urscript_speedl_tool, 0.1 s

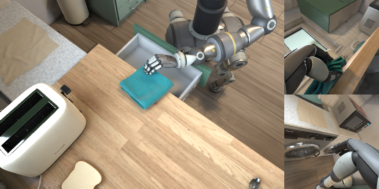R -158 581 932, -1 100 0, -100 -1 -9, 81, tips 13 -10 103, 18 89 104, 3 89 105, -11 90 102, -24 88 86. L -4 762 474, -77 55 -33, 58 81 0, 11, tips 13 -28 105, 18 -51 105, 3 -51 105, -11 -50 102, -23 -51 92. Camera 1696, -3 90 43, 100 4 0

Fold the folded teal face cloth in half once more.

speedl(in_tool([0.000, 0.000, 0.000, 0.00, 0.00, 0.00]), a=5) # right
rq_move(0) # right
set_thumb([0.000, 0.000, 0.000]) # right
set_index([0.000, 0.000, 0.000]) # right
set_middle([0.000, 0.000, 0.000]) # right
set_ring([0.000, 0.000, 0.000]) # right
set_little([0.000, 0.000, 0.000]) # right
speedl(in_tool([0.007, 0.004, 0.010, -0.03, -0.11, -0.23]), a=5) # left
rq_move(209) # left
set_thumb([0.004, -0.022, -0.002]) # left
set_index([0.000, 0.019, 0.008]) # left
set_middle([0.000, 0.012, 0.006]) # left
set_ring([0.000, 0.023, -0.001]) # left
set_little([0.001, 0.014, 0.000]) # left
